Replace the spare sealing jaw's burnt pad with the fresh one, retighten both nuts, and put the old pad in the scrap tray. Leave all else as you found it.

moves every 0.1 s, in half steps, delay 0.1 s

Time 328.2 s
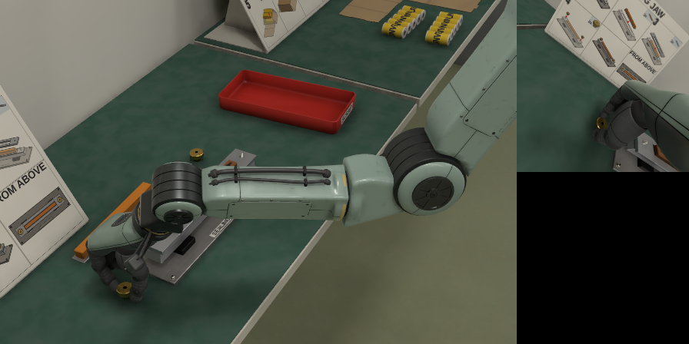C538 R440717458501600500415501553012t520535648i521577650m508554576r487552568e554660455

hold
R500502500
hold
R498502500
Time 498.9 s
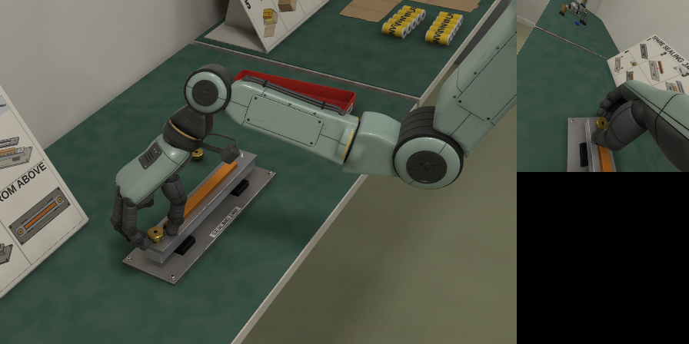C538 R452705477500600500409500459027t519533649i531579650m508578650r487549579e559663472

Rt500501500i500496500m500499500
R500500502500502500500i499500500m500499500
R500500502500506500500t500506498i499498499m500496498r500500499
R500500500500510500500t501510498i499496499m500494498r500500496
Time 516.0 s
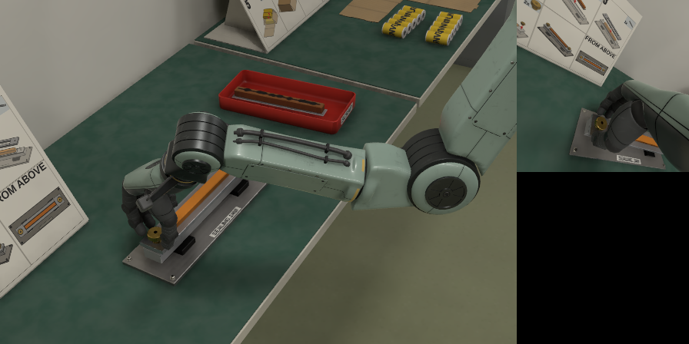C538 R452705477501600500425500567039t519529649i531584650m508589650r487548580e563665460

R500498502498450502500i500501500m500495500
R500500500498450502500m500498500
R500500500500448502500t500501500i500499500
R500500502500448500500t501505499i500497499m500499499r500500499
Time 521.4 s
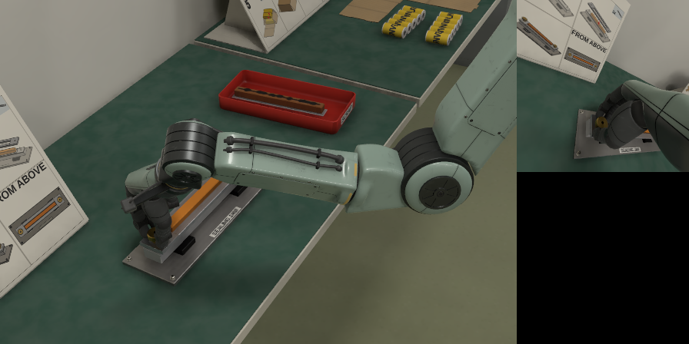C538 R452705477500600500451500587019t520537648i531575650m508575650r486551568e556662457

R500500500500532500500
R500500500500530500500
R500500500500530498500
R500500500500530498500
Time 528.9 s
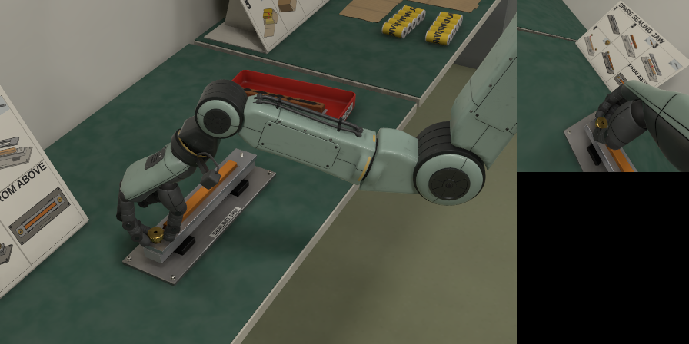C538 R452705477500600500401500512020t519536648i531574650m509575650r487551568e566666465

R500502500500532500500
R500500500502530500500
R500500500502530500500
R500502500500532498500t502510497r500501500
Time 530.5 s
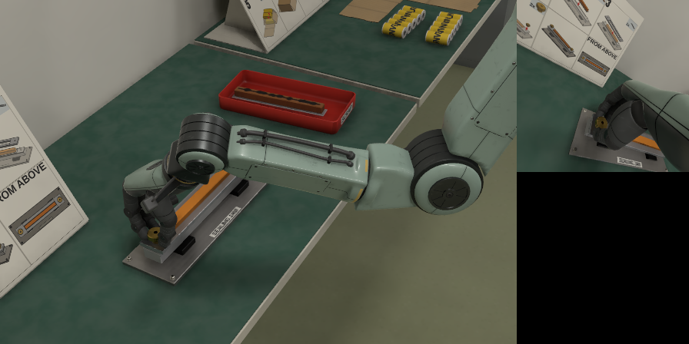C538 R452705477500600500434500575020t520536648i531574650m508575649r487552568e560664459

R500502498500532500500
R500502498500524500500
R500500498500514498500
R500500500500512498500
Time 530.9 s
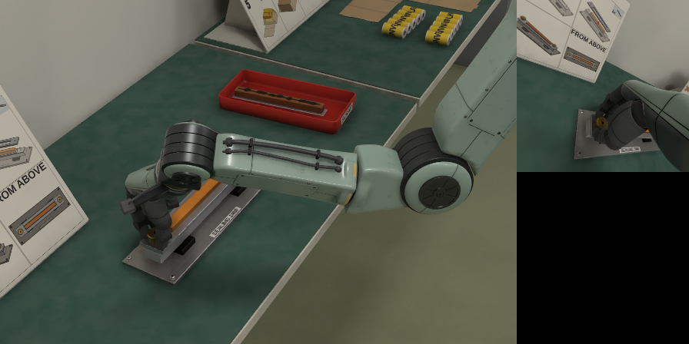C538 R452705477500600501449500586020t520536648i531574650m508575649r487552568e556662457

R500502500500510500500
R502502500500510500500
R502500500500512500500
R500502500500518500500
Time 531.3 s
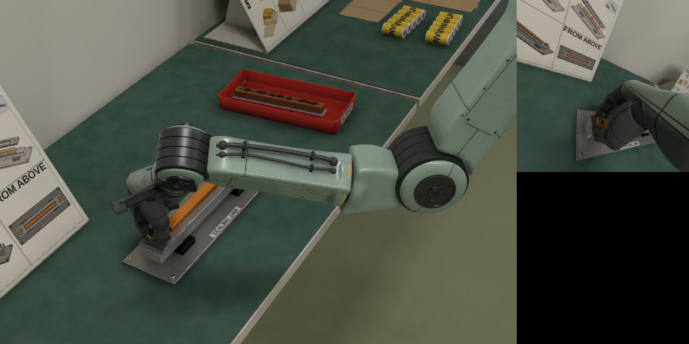C538 R452705477500600501456499590020t520536648i531574650m508575649r487552568e555661456

R500502500498526498500
R500500500498530498500
R500502498500530500500
R500502498500524500500
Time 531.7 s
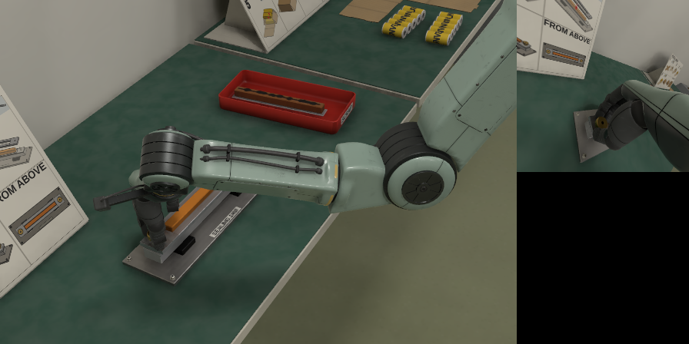C538 R452705477500600500476500597020t520536648i531574650m509575649r487552568e549658455

R500502500500514498500
R500502500500510498500t503509498m499495498
R502502500500510500500
R502502500498510500500
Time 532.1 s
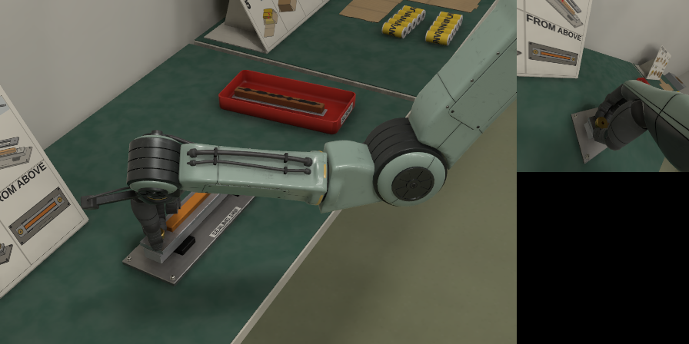C538 R452705477500600501486499599020t520536648i531574650m508575649r487552568e546656454

R502502500498508500500
R502502500498512500500
R502502500500516500500
R502502500500516500500
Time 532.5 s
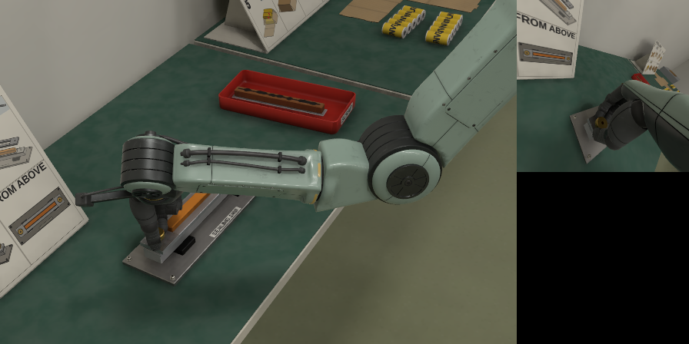C538 R452705477500600501495499600020t520536648i531574650m508575649r487552568e544654454

R500502500498512500500
hold
hold
R502500500t501508498m500497499
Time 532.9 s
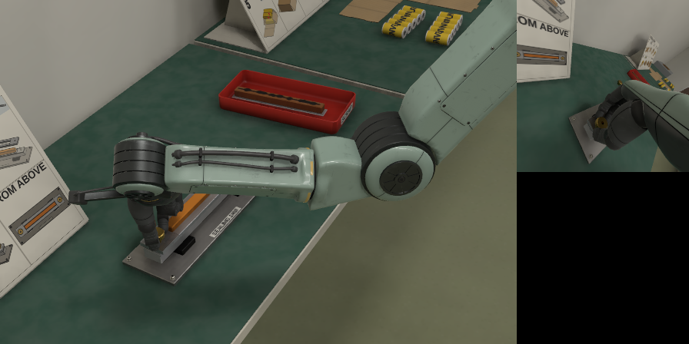C538 R452705477500600501500499600020t520536648i531574650m508575649r487552568e542653454

R502496498t500503499i500498499m500499499
Rt500499500i500501500m500501500
hold
Rt500499500m500501500
Rt500499500i499500500m500501500
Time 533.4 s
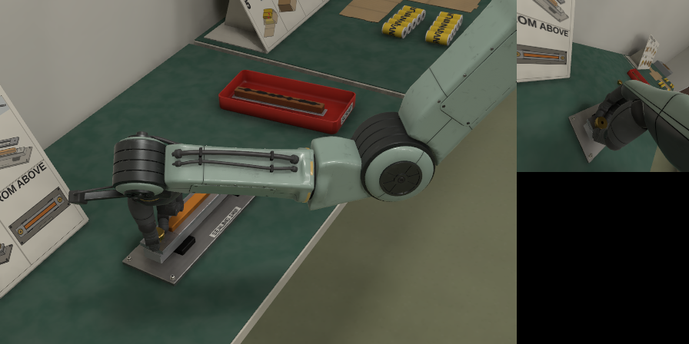C538 R452705477500600500500500600022t520535648i531576650m509576649r487552568e542653454

Rt500497500i500502500m500502500
Rt500494500i500506499m500506500r500499502
Rt500495500i500508499m499508500r500498506
Ri500506500m499508501r500499506
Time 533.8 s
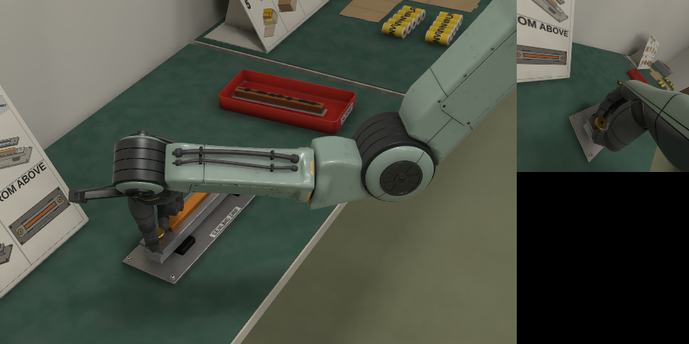C538 R452705477500600500500500600031t520530648i531582650m508579648r487551570e542653454

Ri500502500m499508501r500499507
Rt500500501m500508502r500499506
R502498504500494500500m500508502r500498505
R502498504500486500500r500499503
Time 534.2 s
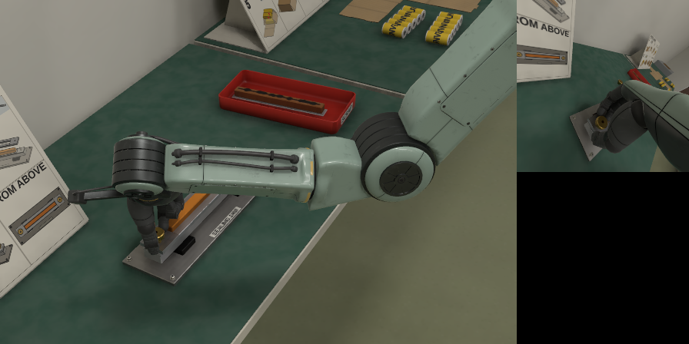C538 R452705476500600500498500600034t520529649i531584650m508581648r487549578e543653454

R502498506502476500500m500509503
R502498506502468500500t500499500m500509503
R504500506500458500500m500510503
R504500506500450500500m500510503
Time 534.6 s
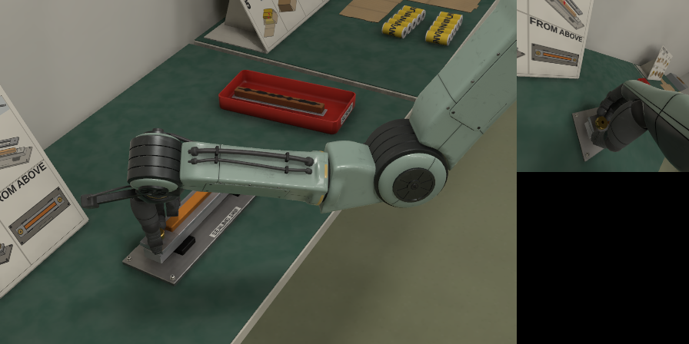C538 R452704476500600500474500597036t520529649i531584650m508584650r487548580e549658455

R504500506500448500500i500501500
R502502502500448500500m500502500
R500500500500448500500m500495498
R500500500500448500500t500499500m500494498
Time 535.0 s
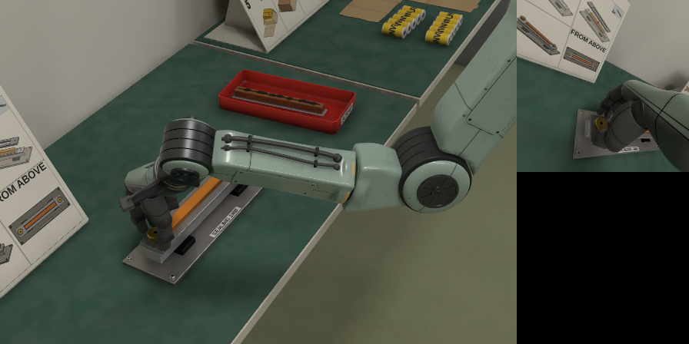C538 R452704477501600500439501579040t520528649i531585650m508590651r487548580e559663458

R502500500500448502500
R502500500500450502500m500498500
R502502502500450502500
R500502502498448500500m500499500
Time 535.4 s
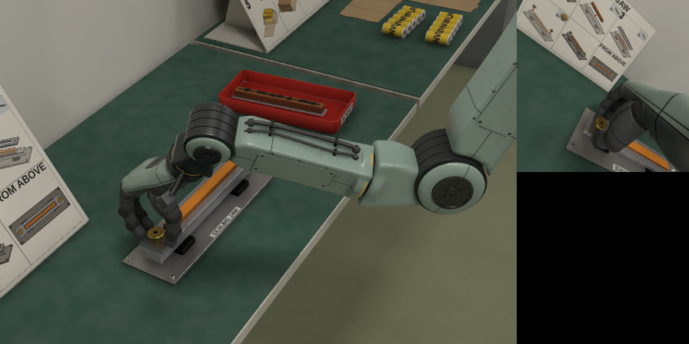C538 R452705477500600501413500549039t520528649i531585650m508585650r487548580e565666462

R500500502498448500500
R500498502498450502500t500501500i500499500
R500500502498450500500
R500502500500450500500m500499500
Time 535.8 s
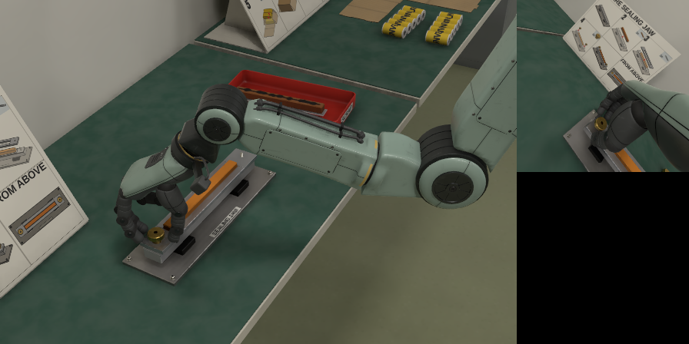C538 R453705477501600500401501511038t520528649i531584650m508585650r487548580e566666466

R500502500500448500500
R500502502498450500500
R500502502498456500500
R500502502498464500500
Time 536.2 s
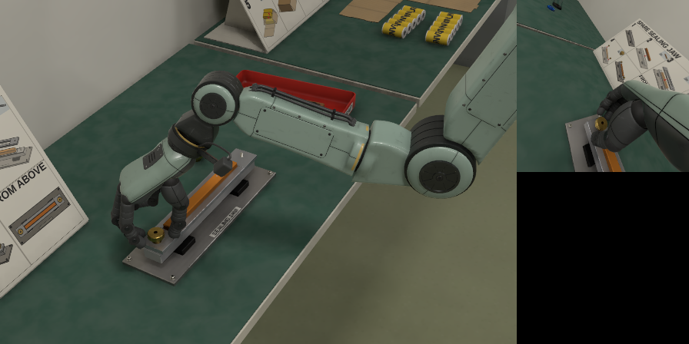C538 R452705477500600501403500474037t520528649i531584650m508584650r487548580e562664470

R502500502498474500500
R502500500500482500500
R500500500500490500500
hold
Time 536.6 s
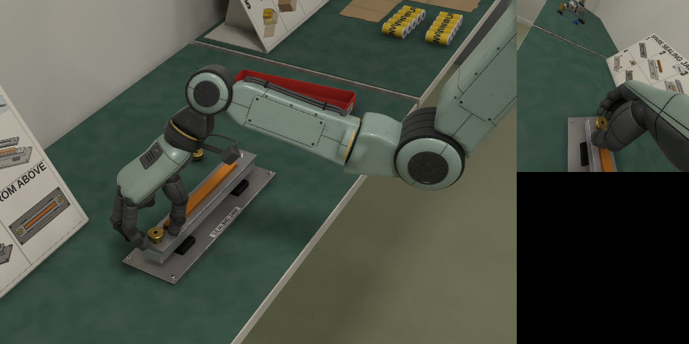C538 R453705477500600500409500460037t520528649i531584650m508584650r487548580e560663472

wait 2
Rt500501500
Rt500506499i499498500m500498499r500500499
Rt500510498i499496500m500495499r500500497
Rt501516497i499493499m500492498r500500496
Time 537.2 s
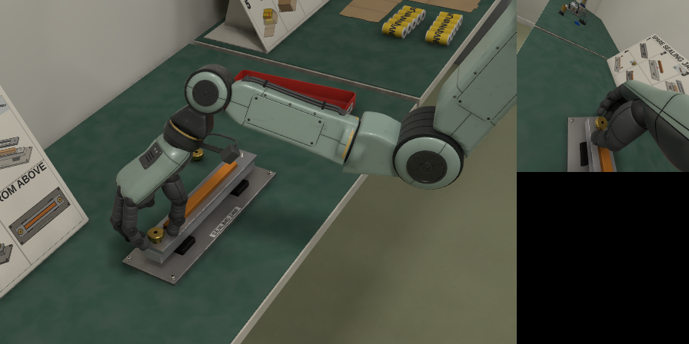C538 R453705477500600500408500460030t520533648i530582650m508582649r487548578e560663472

Rt501515496i499492498m500492498
Rt501514496i500493498m500493498r500500497
Ri500494499r500500497
Rr500500497
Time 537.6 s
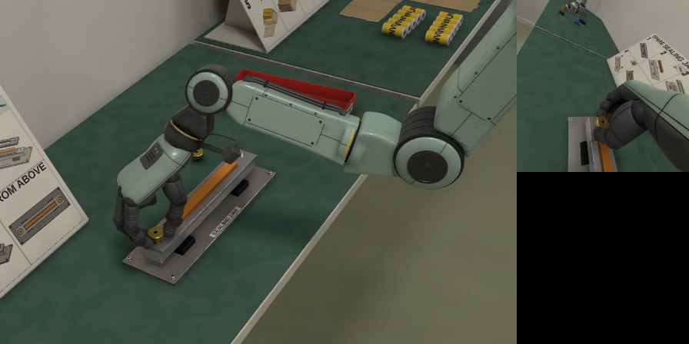C538 R453705478500600500408500460020t520538647i531578649m508577648r487548574e560663472

R498498498500502500500t501513497i499494499m500494499r500501497
R498498498500504500500t501514496r500501497
R498500498500508500500m500493498r500501497
R498500500500512500500t501515496i499494499r500501497
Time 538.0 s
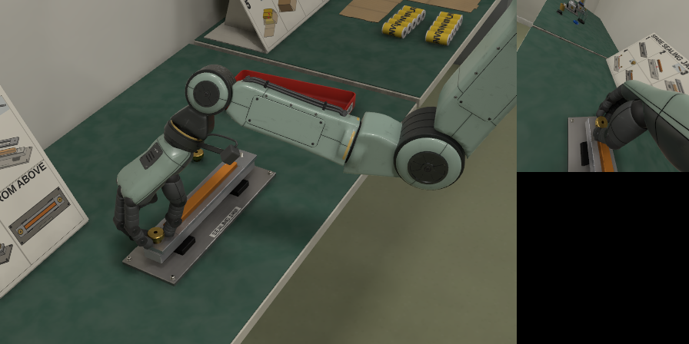C538 R453705477500600500407500463020t520538648i530577649m508576649r487550570e560663471

R498500500500516500500
R498500498500520500500
R498500500500522500500t503516496r500502499
R498500500500524500500
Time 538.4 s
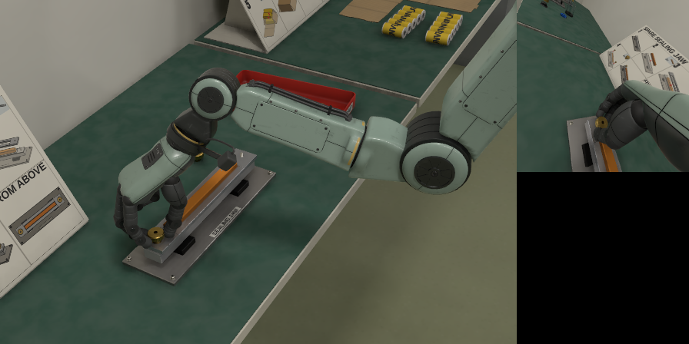C538 R453705477500600500403500476020t519537648i530576650m508576649r487551568e562664470

R498500498500526500500
R498500498502528500500
R498500500502526500500
R498500500500526500500
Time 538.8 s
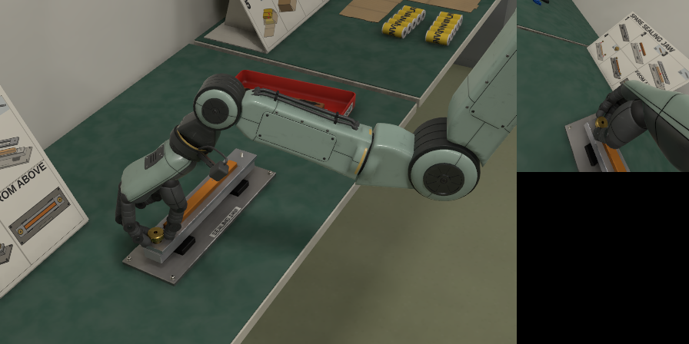C538 R453705477501600500400501496020t519538648i530576650m508576649r487552568e565665467

R498500500500526500500
R498500500500526500500
R498500500500526500500
R498500500502526502500
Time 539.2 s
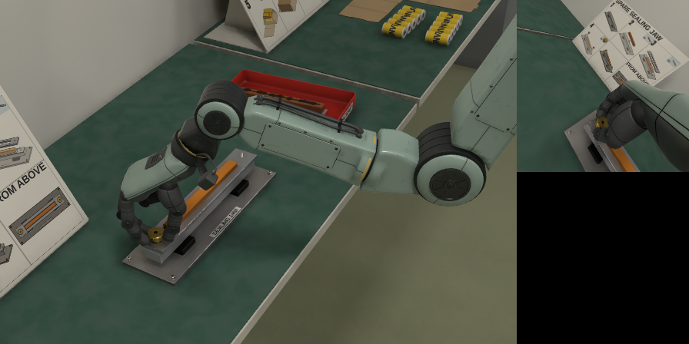C538 R453705477501600499401501515020t519538648i530576650m508576649r487552568e566666465

R498500500502526500500
R498500500500528500500
R498500500500528500500
R500500500502526500500
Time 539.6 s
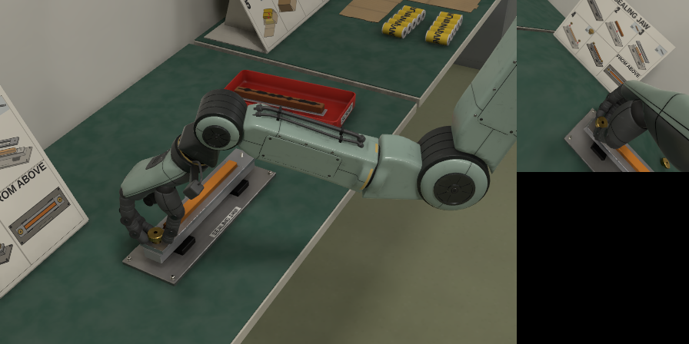C538 R453705477500600500406500535020t519538648i530576650m508576649r487552568e566666463

R500500500502526500500
R500500500500526500500t504516495i499494498
R498500502500526500500
R498500500500526500500
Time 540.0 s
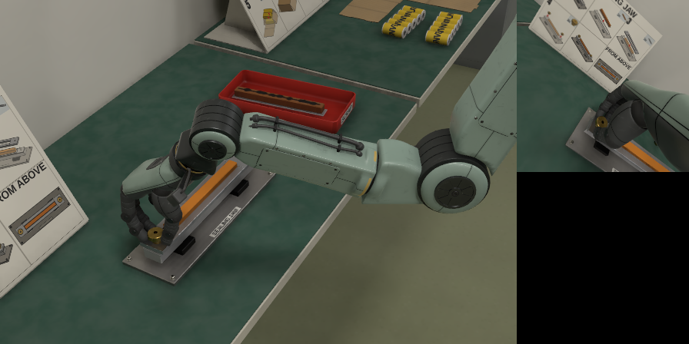C538 R453705477500600500415500553019t520538648i531577650m508576649r487552568e565666461

R498500500500526500500
R498500500500526500500
R498500500502526500500
R500500500502526500500
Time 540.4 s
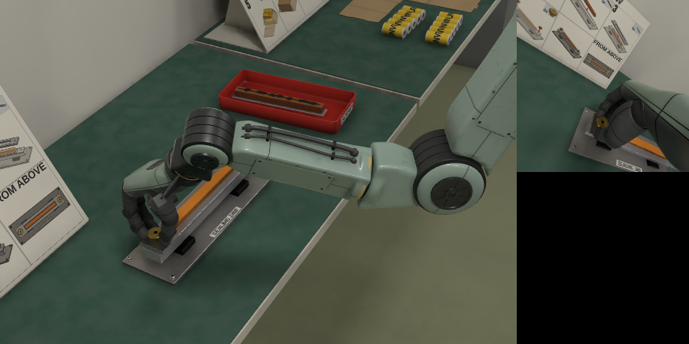C538 R452705477500600500427500569019t520538648i531577650m508576649r487552568e562665459

R500500500500524500500
R498500500500522498500
R498500502500520498500
R498500502500518500500
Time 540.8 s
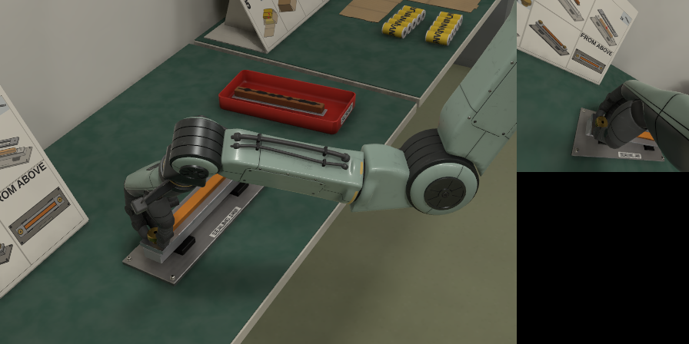C538 R452705477500600500440500580019t520538648i531577650m508576649r487552568e559663458

R498500500500514500500
R500500500500510500500
R500500502500506500500
hold
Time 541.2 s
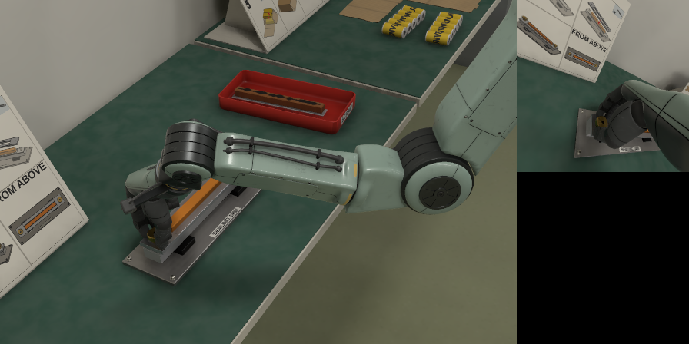C538 R452705477500600500447500585019t520538648i531577650m508576649r487552568e557662457

hold
Rt502508498i499497499m500497499
Rt500499500i500499500m500499500
Ri500501500m500501500
hold
Rt501500500i500502500m500502500
hold
Rt500495500i500505500m500505500r500500501
Rt500493500i500504500r500498505
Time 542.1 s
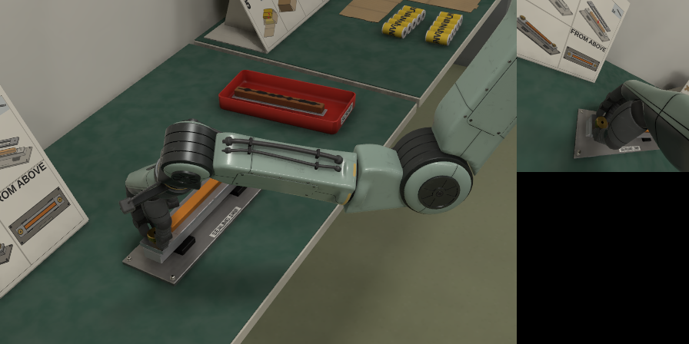C538 R452705477500600500447500585025t520535648i531579650m508579649r487552568e557662457

Rt499493500r500499506
Rt500497500r500499506
R500500498500496500500r500499506
R500500500500488500500r500498505
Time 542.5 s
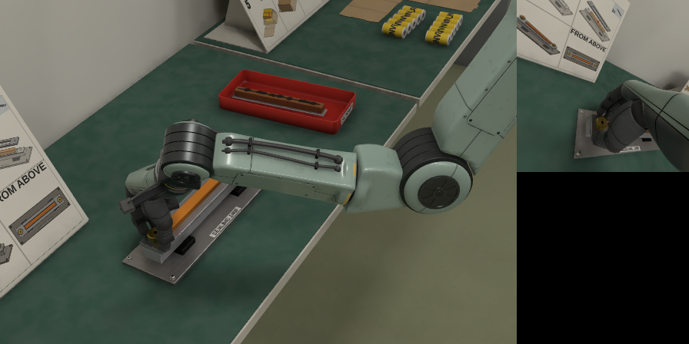C538 R452705477500600500447500585035t520529648i531583650m508583649r487551574e557662457

R500500500500480500500i500501500m500501500r500498504
R500500500500472500500
R502498502500462500500t500499500i500501500m500502500
R502498502500454500500r500500501
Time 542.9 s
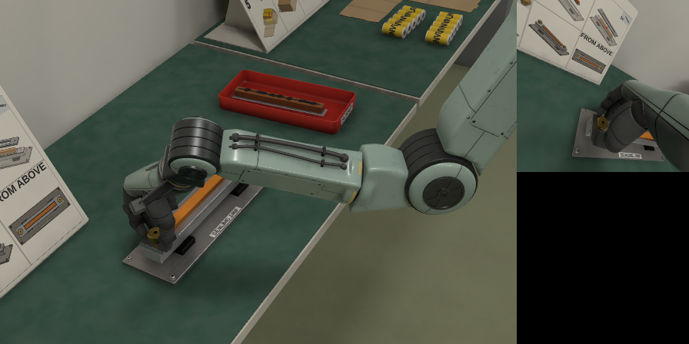C538 R452705477501600500432500574036t520529648i531584650m508583649r487548579e561664459

R502498502500448500500i500501500
R500498502498448502500
R500500500498448502500
R500500500500448500500
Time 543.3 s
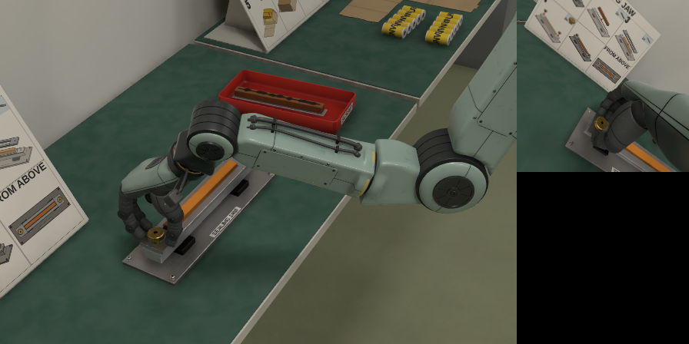C538 R452705477500600500409500542038t520528648i531585650m508585649r487548580e566666463

R500500502500448500500
R500500502498446500500
R500500502498448500500t500501500
R500500502498448500500t500505500i500498500m500498500r500500499
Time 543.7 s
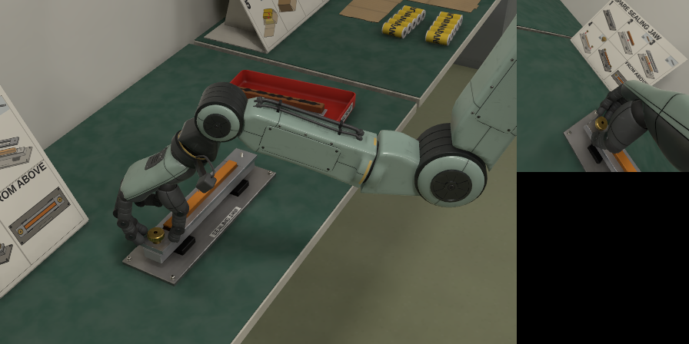C538 R453705477501600501400501502038t520528648i531585650m508585649r487548580e565666467

R500500500498452500500t500499500i500501500m500501500r499500500
R500500500498458500500t500504500i500498500m500498500r500500499
R500500500498468500500t500498500i500499500m500500501r500500501
R500500500500476500500i500499500
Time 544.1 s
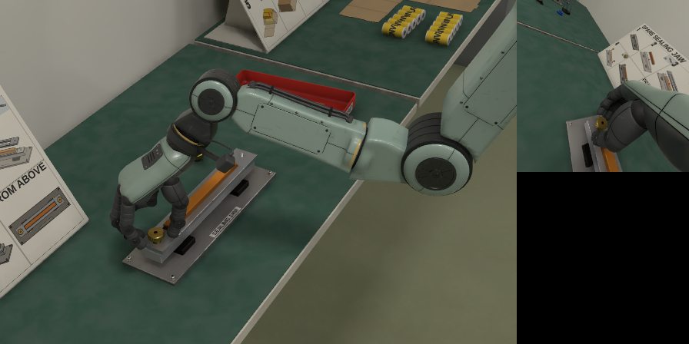C538 R452705477500600500405500468034t520531648i531584650m508584649r486548579e561663471

R500500502500486500500
R500500500498494500500
hold
hold
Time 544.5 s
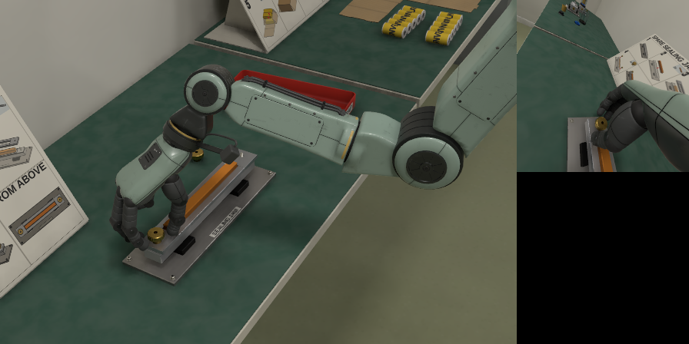C538 R452705477500600500409500459036t520529648i531583650m508584650r486548580e559663472

Rt500501500i500499500m500498499
Rt500502500r500500499
Rt500507499i500497500m500496499r500500497
Rt500502500i500498500m500498500r500500499
Rt500504500i500495500m500495500r500500501
Rt500505501m500493501
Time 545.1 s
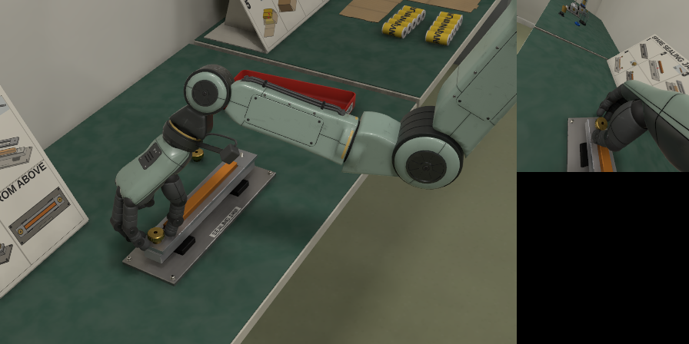C538 R452705477500600500409500459029t520533648i531581650m508580649r486548578e559663472

R500500502i500496500m500496500
Rt500498500i500496500m500496500
Ri500496500m500500499
R500500500500504500500t500502499i499500500m500499500
